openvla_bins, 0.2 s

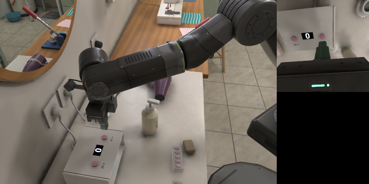R -106 104 731, 2 76 65, 18 -65 74, 0. Camera 703, -1 -76 -65

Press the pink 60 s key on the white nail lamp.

126 137 135 128 128 128 1
